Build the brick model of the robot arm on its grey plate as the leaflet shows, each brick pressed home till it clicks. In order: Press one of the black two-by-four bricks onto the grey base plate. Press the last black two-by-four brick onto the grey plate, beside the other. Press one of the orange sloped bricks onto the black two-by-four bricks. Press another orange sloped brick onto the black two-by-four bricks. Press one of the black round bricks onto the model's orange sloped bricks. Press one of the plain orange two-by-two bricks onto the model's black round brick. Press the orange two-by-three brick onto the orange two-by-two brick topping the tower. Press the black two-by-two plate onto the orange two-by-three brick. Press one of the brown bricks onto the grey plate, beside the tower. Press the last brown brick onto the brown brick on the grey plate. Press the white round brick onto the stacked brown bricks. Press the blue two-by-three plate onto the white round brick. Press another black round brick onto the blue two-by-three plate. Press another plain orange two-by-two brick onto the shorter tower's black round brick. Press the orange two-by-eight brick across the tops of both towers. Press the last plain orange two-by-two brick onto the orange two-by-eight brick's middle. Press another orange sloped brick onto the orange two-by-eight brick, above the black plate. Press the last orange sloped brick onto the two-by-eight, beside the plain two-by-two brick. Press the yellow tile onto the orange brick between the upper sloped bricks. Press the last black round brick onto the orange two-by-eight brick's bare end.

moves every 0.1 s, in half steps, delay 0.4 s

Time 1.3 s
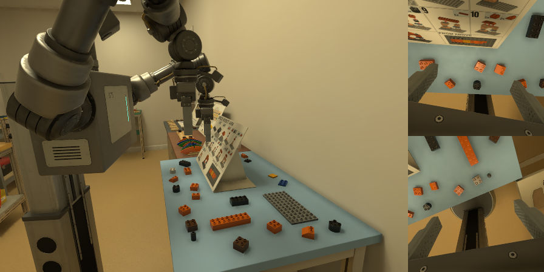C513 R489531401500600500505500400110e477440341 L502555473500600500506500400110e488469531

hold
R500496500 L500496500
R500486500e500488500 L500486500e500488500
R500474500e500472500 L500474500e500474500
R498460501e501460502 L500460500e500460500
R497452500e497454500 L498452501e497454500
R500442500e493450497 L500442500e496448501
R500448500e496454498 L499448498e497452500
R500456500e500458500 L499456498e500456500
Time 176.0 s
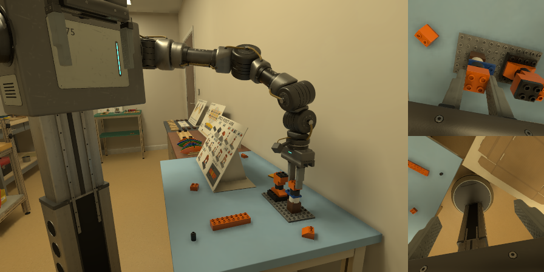C513 R455491352500600500447500415110e411400310 L573585417500600500479500598031e538482457

L498506501
L500504500
L500502500
hold
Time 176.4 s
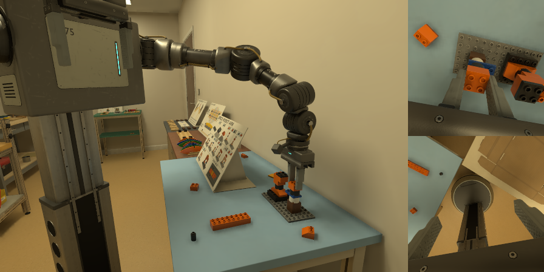C513 R455491352500600500447500415110e411400310 L573585417500600500479500598031e538483456

hold
L500502500501500502513
hold
hold
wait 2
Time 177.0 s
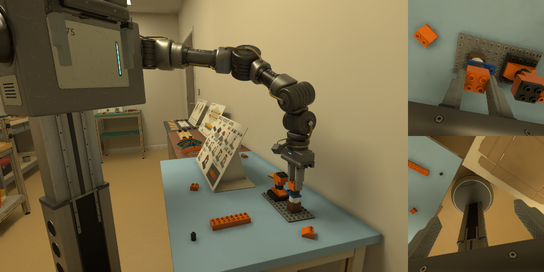C513 R455491352500600500447500415110e411400310 L573585417500600500479500598031e538482457

hold
L498490501
L500478500
L496464498
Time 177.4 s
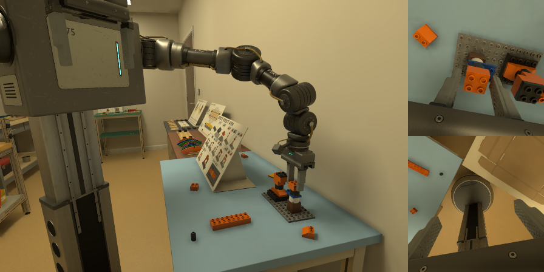C513 R455491352500600500447500415110e411400310 L573586417500600500479500598044e538483456

L488452496
L461458491500498500508
L427482483
L400512480500496500500e504500517
L394530482e501514509
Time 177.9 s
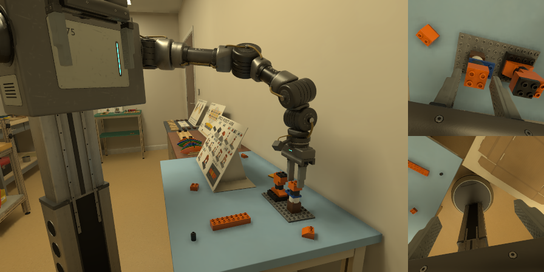C513 R455491352500600500447500415110e411400310 L573582417500600500479500598044e539480457

L394540485500496500500e498524501
L396548488500496500500e496534498
L398546484498496501500e494538485
L395542476500496503500
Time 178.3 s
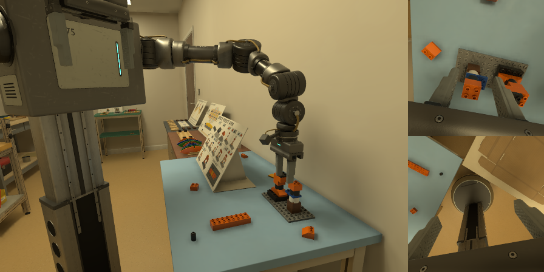C513 R455491352500600500447500415110e411400310 L560578414500600500478500597052e540476462

L405530469500496500500
L421522472500496500500
L442514477
L462508485
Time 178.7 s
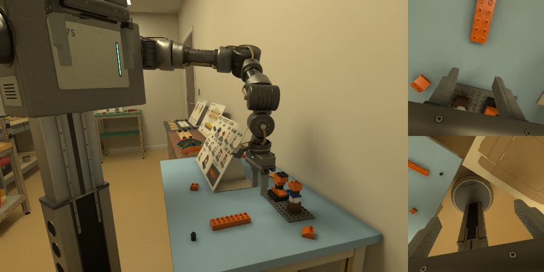C513 R455491352500600500447500415110e411400310 L542585412501600500475500597052e539482461

L477504492
L488502496
L493502497
hold
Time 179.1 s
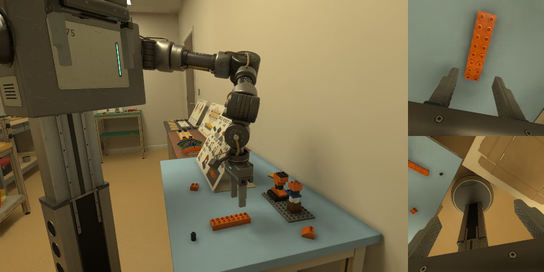C513 R455491352500600500447500415110e411400310 L523591406500600500472500596052e537488455

hold
hold
hold
L501522502
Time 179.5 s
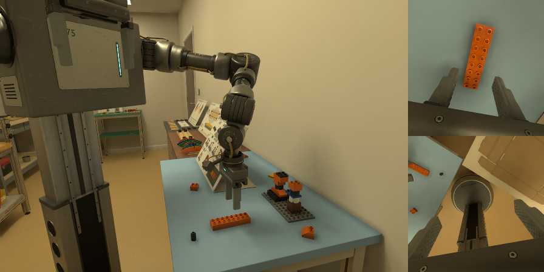C513 R455491352500600500447500415110e411400310 L520592405500600500472500596052e536489453

L501546502
L498564501
L500560500
L500546500
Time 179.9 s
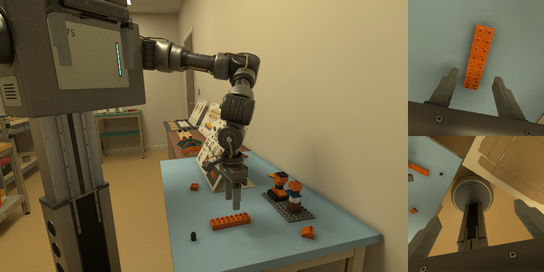C513 R455491352500600500447500415110e411400310 L520592404500600500472500596052e536489452

L500532500
L500518500
L500510500
Le500494493
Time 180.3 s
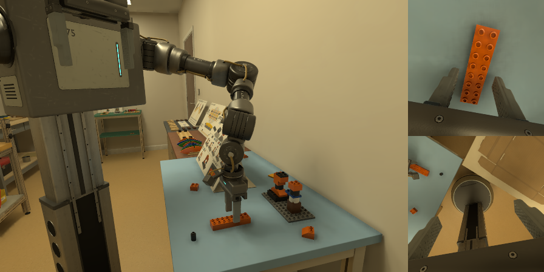C513 R455491352500600500447500415110e411400310 L520604404500600500472500596052e534497451

L500500500
hold
L498500501500500500468
hold
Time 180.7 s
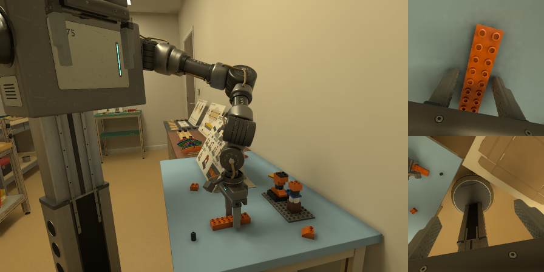C513 R455491352500600500447500415110e411400310 L520608404500600500472500596052e533500451

hold
hold
hold
hold
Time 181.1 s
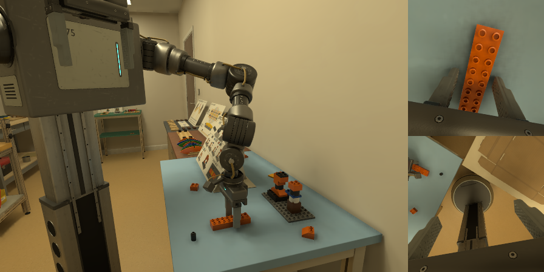C513 R455491352500600500447500415110e411400310 L520608404500600500472500596051e533499450

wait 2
L500486500
L500470500500502500500
L502448499500506500500
L504434502500516500500
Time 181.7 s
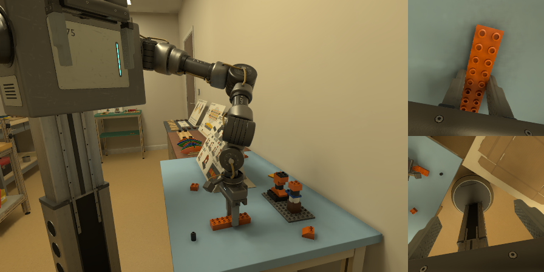C513 R455491352500600500447500415110e411400310 L520608405500600500472500596031e533499450

L518418504500536500500
L531416510501554502500
L549432517501564502500
L561454523500566500500
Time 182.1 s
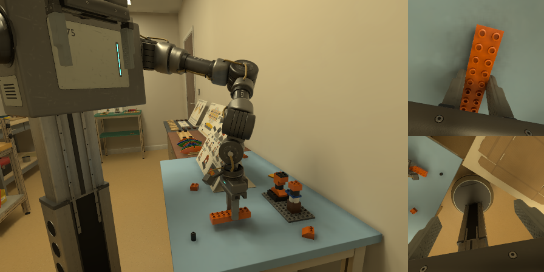C513 R455491352500600500447500415110e411400310 L520600404500600500475500597031e534496451

L565472530500566500500
L565482533500566500500e508462529
L561488540500566500500e508476531
L557486543500566500500e507488544
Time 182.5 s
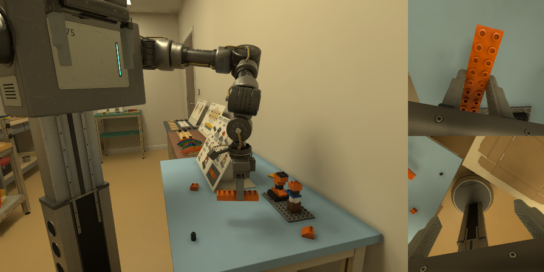C513 R455491352500600500447500415110e411400310 L527586407500600500513500599031e538482455

L557480546499566498500e506482547
L558476544500568500500
L565466537500568500500e504470529
L568464530500566500500e502478528
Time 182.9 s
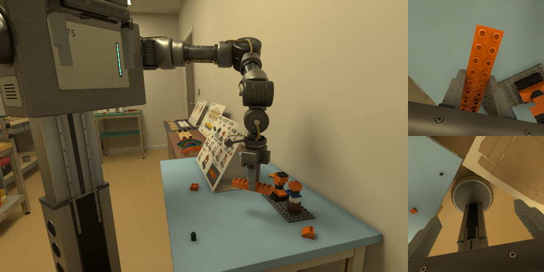C513 R455491352500600500447500415110e411400310 L540582414500600500555500583031e540475461

L564462521500556500500e502476516
L555466515502544499500e500478503
L541474510502530499500e500486500
L526484506502518499500e500496500
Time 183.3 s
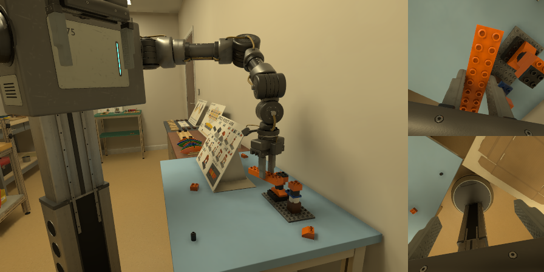C513 R455491352500600500447500415110e411400310 L552576422499600500587501549031e541471469

L514490502499508498500
hold
L498500501500500500500
hold
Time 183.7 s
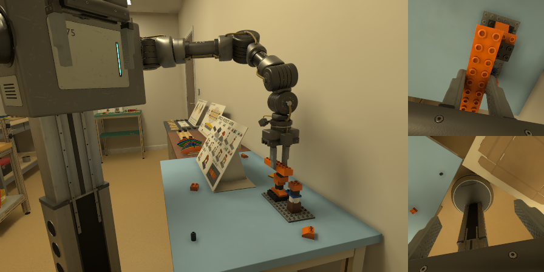C513 R455491352500600500447500415110e411400310 L562571425500600500597500524031e541467471

hold
hold
L511504502
L522506504
L532510507
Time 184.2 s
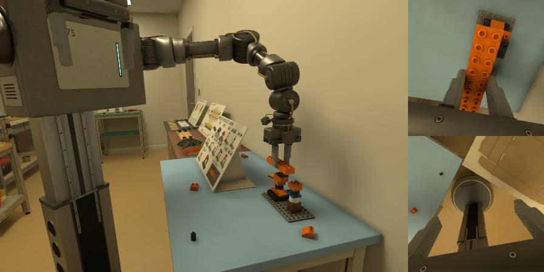C513 R455491352500600500447500415110e411400310 L563570426500600500598500521031e541466472

L535514507
L529520506e501528494
L518524504e500530497
L507526503e499528498
L501524502
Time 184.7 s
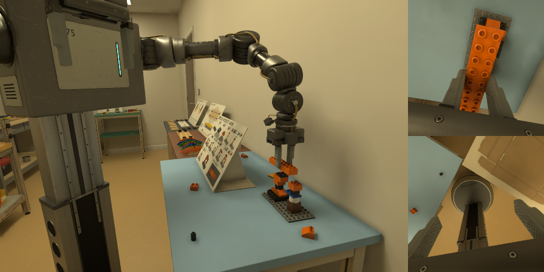C513 R455491352500600500447500415110e411400310 L566571426500600500598500521031e541468471

L500520500
L498518501
L499510498
L500508500
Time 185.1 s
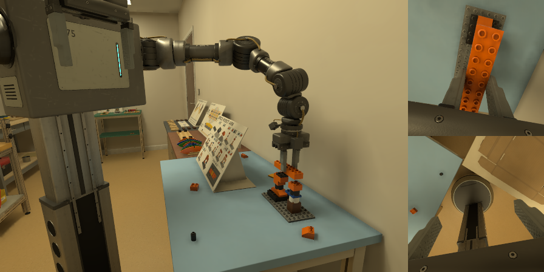C513 R455491352500600500447500415110e411400310 L571575427500600500598500521031e541473469

L500510500
L500514500
L500522500
L500530500
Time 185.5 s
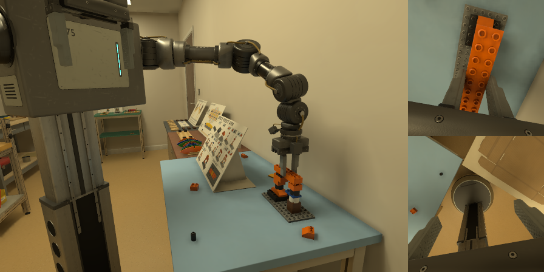C513 R455491352500600500447500415110e411400310 L571579427500600500598500521031e540476469

L498532501
L498526501
L498516501
L498506501
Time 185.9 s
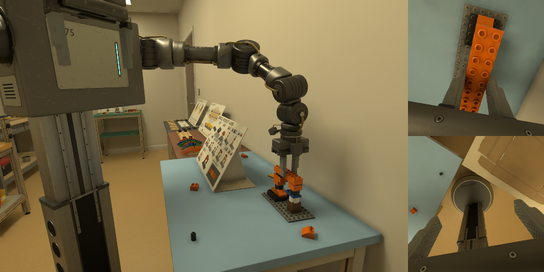C513 R455491352500600500447500415110e411400310 L571580427501600500598499521031e540476468

L498502501
L498498501
hold
hold
